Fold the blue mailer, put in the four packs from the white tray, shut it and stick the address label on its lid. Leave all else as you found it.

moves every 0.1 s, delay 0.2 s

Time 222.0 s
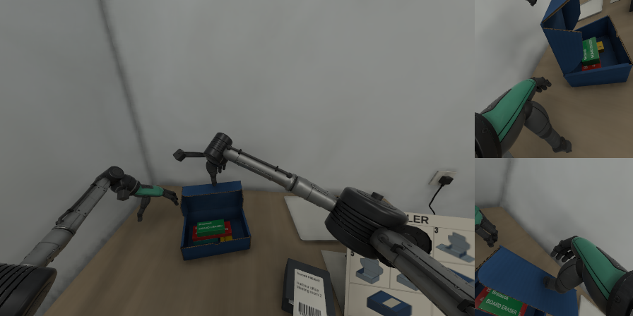C527 R477591371497599514481485597048t514516624i521579625m504579625r488580622l472581609e557563301 L419626368506600493423501437096t515522617i521384618m504383619r488383616l473388597e411578276

R508526466t501497500
R507527469501500500500
R505528472501500500500t501498500
R504528475502500500500
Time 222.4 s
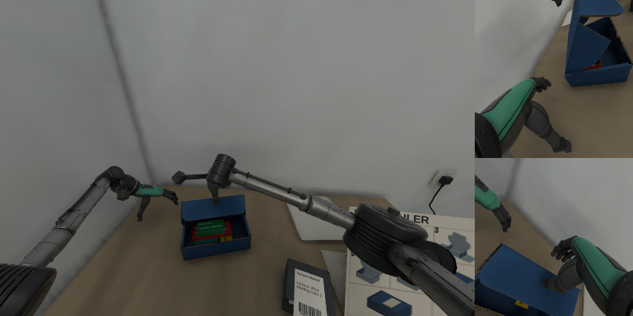C527 R480599358496599516482484597050t515514624i521579625m504579625r488580622l472581609e566570298 L419626368506600493423501437096t515522617i521384618m504383619r488383616l472388597e411578276

R504528478502500500500e512512491
R503521484502500500500
R501511492
hold
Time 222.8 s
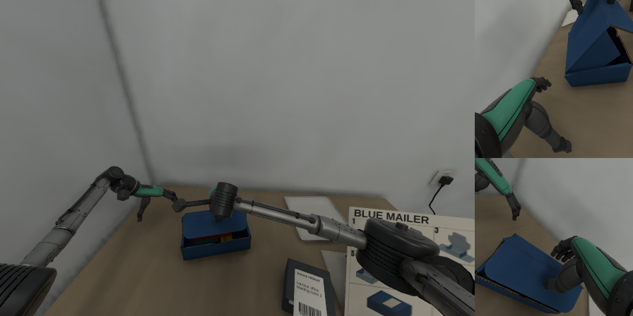C527 R481610349496598519482481596051t515513624i521579625m504579625r488580622l472581609e571576294 L419627368506600493423501437096t515522617i521384618m504383619r488383616l472388597e411578276

Rt500501500
hold
L505501500
L523506502
L543513504
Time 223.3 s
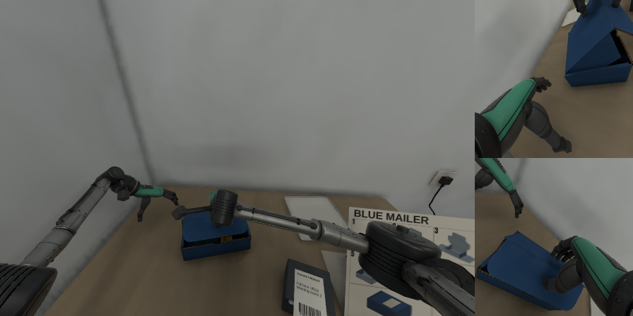C527 R481611348496598519482481596051t515513624i521579625m504579625r488580622l472581609e571576294 L419627368506600493423501437096t515522617i521384618m504383619r488383616l472388597e411578276

Rt500502500 L554517506
L555519507
L551518505
R501501500502500501500 L544515502
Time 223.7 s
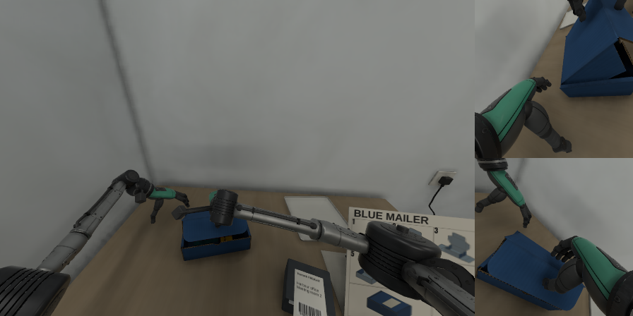C527 R481610349496598519482481596051t515513624i521579625m504579625r488580622l472581609e571576294 L436632370506600493423500437096t515522617i521384618m504383619r488383616l472388596e419583277

R502505496508500502500t500503500 L533510495
R502509492515500503500 L522506490
R501512492517500503500t499503500 L510502492
R500514495515500503500 L503500497
